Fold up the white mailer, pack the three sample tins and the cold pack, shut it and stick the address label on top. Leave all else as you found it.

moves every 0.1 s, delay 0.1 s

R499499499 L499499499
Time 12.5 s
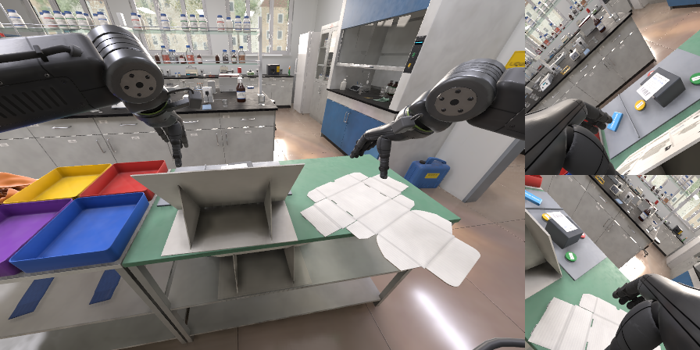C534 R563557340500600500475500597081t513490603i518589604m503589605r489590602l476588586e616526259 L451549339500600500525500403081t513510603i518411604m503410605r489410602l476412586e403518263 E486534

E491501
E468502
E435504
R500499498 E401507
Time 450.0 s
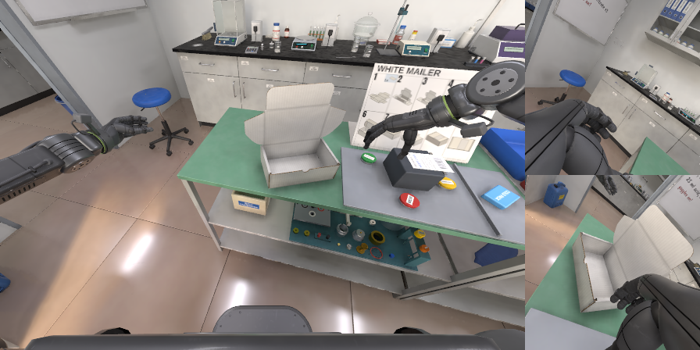C548 R581576334500600500420500561071t513498605i518581605m503581605r489581602l476582589e624539252 L408577366575529559562498422053t513494604i518428605m503428605r490428602l478429593e372555250 E500548

R530496478500522500500 Ll499498499
R531496478500522500500t500497500i500502500m500503500r500503500l500502499
R531496478500521500500
R530497478499521500500t500498500i500503500m500503500r500502500l500503498 Ll500499500
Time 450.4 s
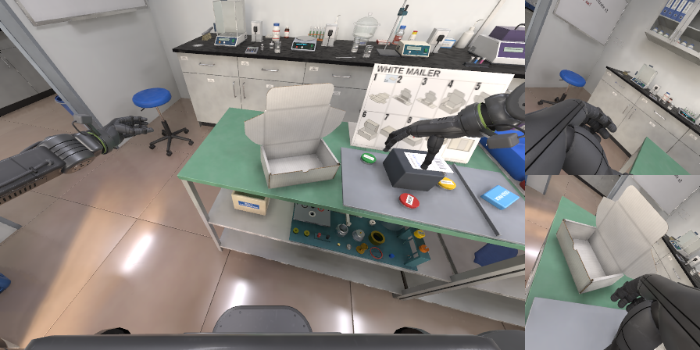C548 R591575327500600501438499579077t512494605i518584605m503584605r489584602l477583588e628549241 L408577366575529559562498422053t513494604i518428605m503428605r490428602l478430593e372556250 E500548

R530498478499521500500l500502499 Ll500499500
R530499479499521500500t500499500r500502500l500502499
R530499479499521499500t500499500e500521477 Ll500498499
R529500480499521499500t500498500i500501500m500501500r500502500
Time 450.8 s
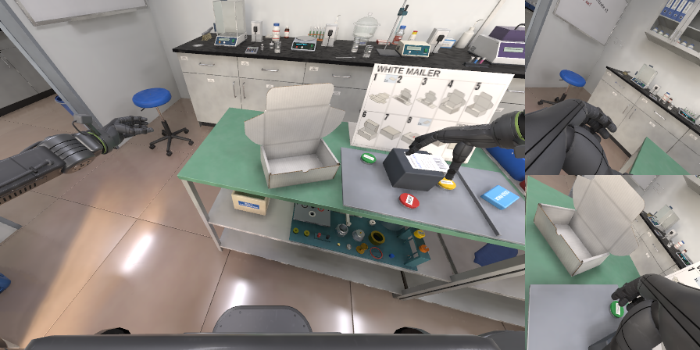C548 R601575320500600500460500591080t512493604i518586605m503586605r489586602l477585587e628558233 L408577366575529559562498422053t513494604i518428605m503428605r490428602l478429593e371556250 E500548

R529500480500521499500e499513478
R528501480500521500500i500501500m500502500r500501500l500501499 Ll499499500
R528502480500521500500e498508477 Ll499499500
R527502480499521500500t500499500i500501500m500502500r500501500l500502499
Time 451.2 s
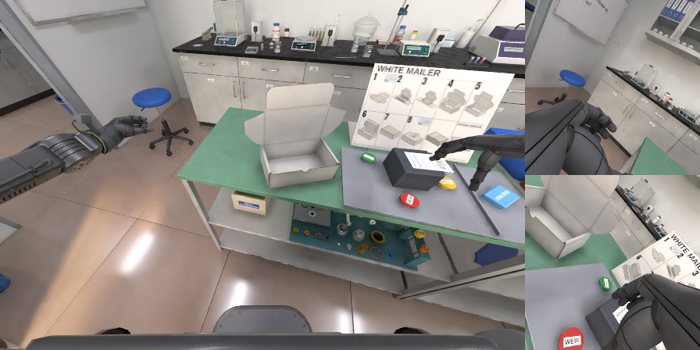C548 R610575315500600500480500598081t512491604i518587605m503587605r489588602l477585587e628562227 L408576366575529559562498422053t513494604i518428605m503428605r490428602l478430593e372555250 E500548

R527503481499521499500e497502478 Ll500498499
R527503481499522499500t500498500i500501500r500502500 Ll500498499
R527504482500522499500m500501500e496499479
R524504484500520500500i500502500 Ll500499500
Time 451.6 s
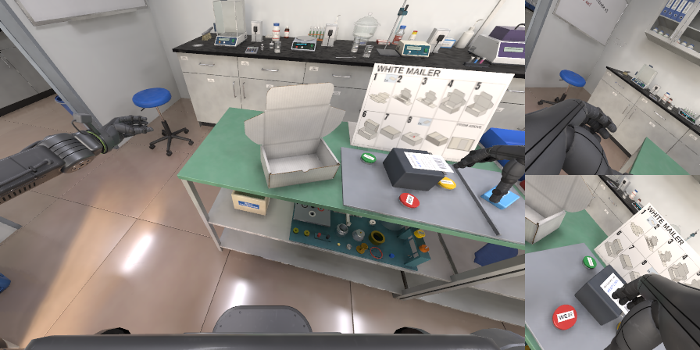C548 R620576308500600500509500600081t512490603i518588605m503589605r489590602l477587586e626564218 L408577366575529559562498422053t513494604i518428605m503428605r490428602l478430593e372555250 E500548

R520503487500516500500e497496485
R514501491500511500500
R508501494500506499500 Ll499498499
R503500497 Ll499498499
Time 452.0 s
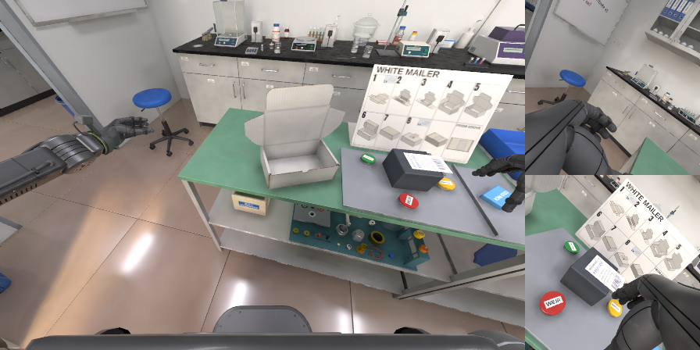C548 R626578305500600500524500597081t513490603i518587605m503589606r489590602l477588586e625564214 L408578366575529559562498422053t513494604i518428605m503428605r490428602l478429593e372556250 E500548

hold
Ll500499500
hold
B500499500
Ll499498499 B499493500
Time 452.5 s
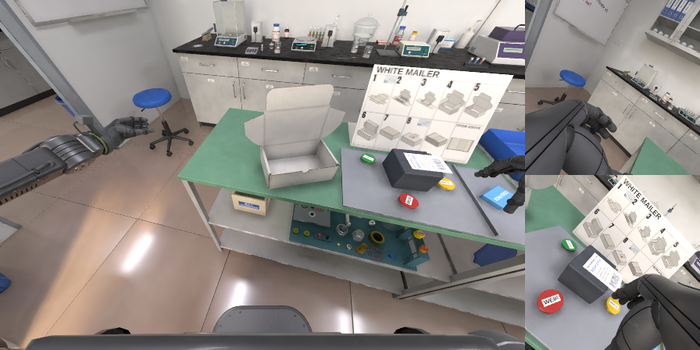C548 R626578305500600500524500597081t513490603i518587605m503589606r489590602l477588586e625564213 L408578366575529559562498422053t513494604i518428605m503428605r490428602l478429593e372556250 E500548

Ll499498499 B497481500
B496467500
Ll500499500 B494455500
B493446500
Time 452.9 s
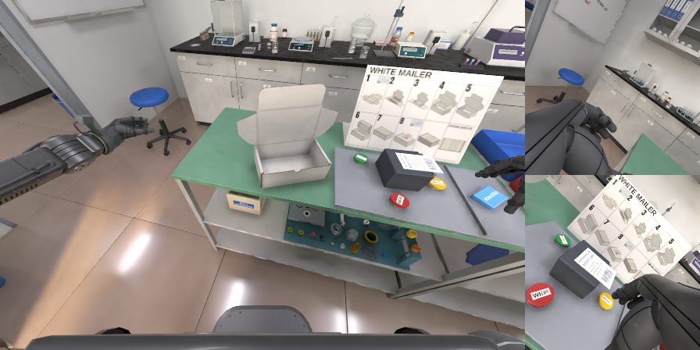C548 R627578305501600500524500597081t513490603i518587605m503589606r489590602l477588586e627564213 L409578366575529559562498422053t513494604i518428605m503428605r490428602l478430593e373556250 E500548

B492440500
Ll499498499 B492437500
Ll499498499 B491439500
B492444500
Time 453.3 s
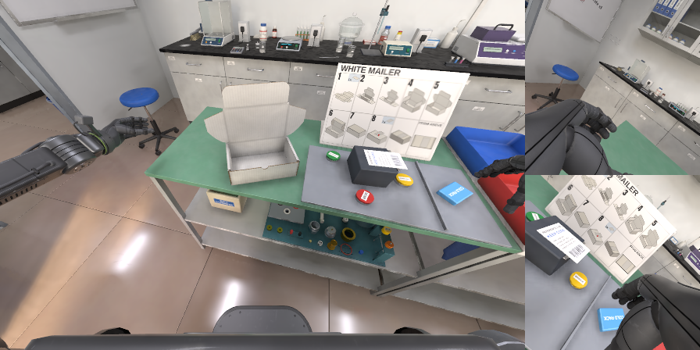C548 R626578305500600500524500597081t513490603i518587605m503589606r489590602l477588586e625564213 L408578366575530559562498422053t513494604i518428605m503428605r490428602l478429593e371556250 E500548

Ll500499500 B493451500
B495461500
B497475500
Ll499498499 B499489500
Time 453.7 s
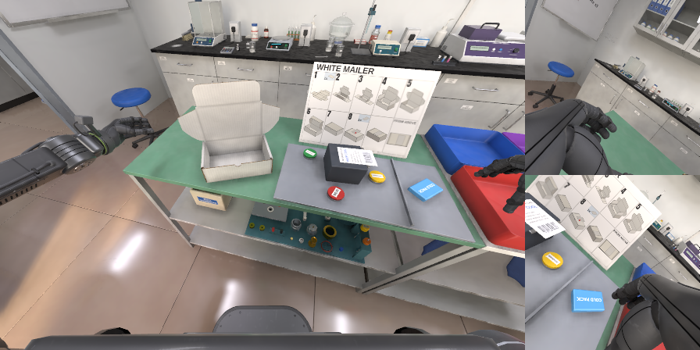C548 R625579305500600500524500597081t513490603i518587605m503589606r489590602l477588586e623564214 L407577366575530559562499422053t513494604i518428605m503428605r490428602l478429593e369556250 E500548

Ll499498499
hold
Ll500499500
hold
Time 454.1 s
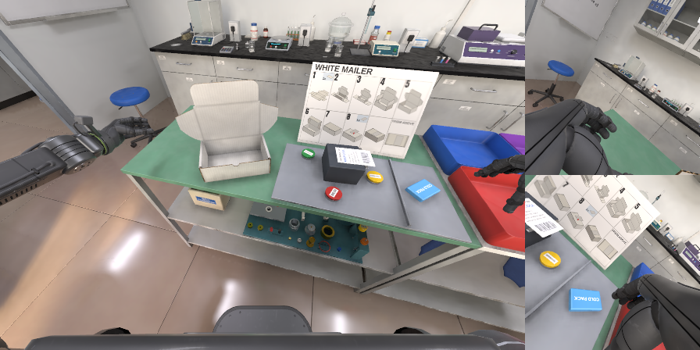C548 R626578305501600500524500597081t513490603i518587605m503589606r489590602l477588586e626564213 L408578366575529559562498422053t513494604i518428605m503428605r490428602l478430593e372556250 E500548

hold
Ll499498499
hold
hold
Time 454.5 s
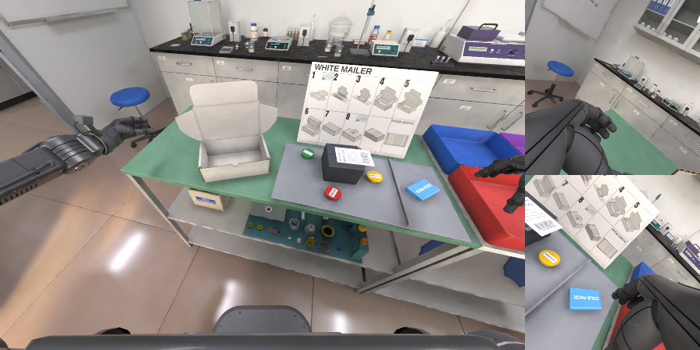C548 R626578305500600500524500597081t513490603i518587605m503589606r489590602l477588586e625564213 L408578366575529559562498422053t513494604i518428605m503428605r490428602l478429593e372556250 E500548

Ll500499500
Ll500499500
hold
Ll500498499
R499499500
R495500506
R489501515500499501500t500501501i500501500m500499500r500498500l500499500e504487510 Ll499499500
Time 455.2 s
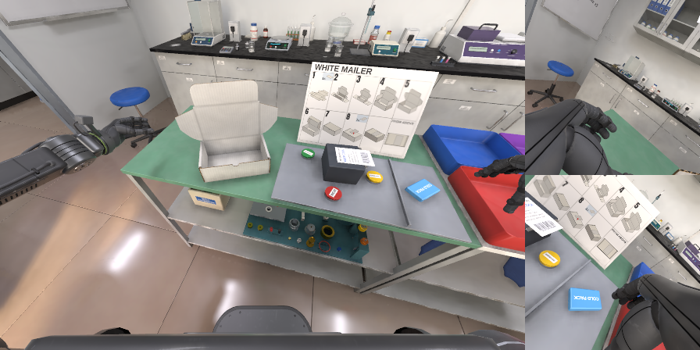C548 R625578305500600500524500597081t513490603i518587605m503589606r489590602l477588586e626564214 L408578366575529559562498422053t513494604i518428605m503428605r490428602l478430593e372556250 E500548

R481504526501498502500 Ll499499500
R474508536501497503500t500502501i500499500m500498500r500498500l500499500
R469512541501496503500l500498501 Ll500498499
R467515544501496503500t500502501i500498501m500497500r500498500l500498502 Ll500498499
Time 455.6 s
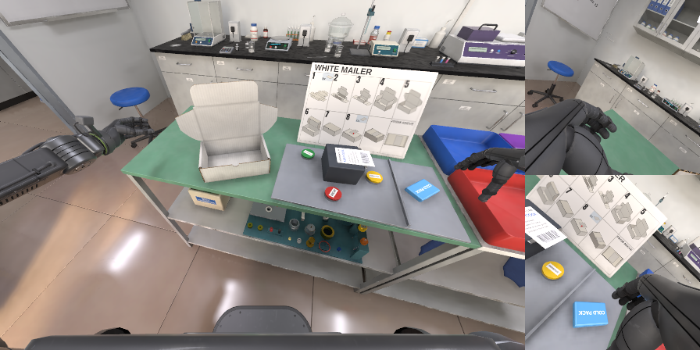C548 R618581316498600500521500598081t513492604i518586605m503588605r489588602l477586586e628558222 L408578366575529559562498422053t513494604i518428605m503428605r490428602l478429593e372556250 E500548

R467518543502497503500
R467520542502497503500t500502501i500498501r500498500 Ll500499500
R468524540502498503500t500505501i500498501m501500500
R469527539502498504500t500513502i499494501m500498500r500498500
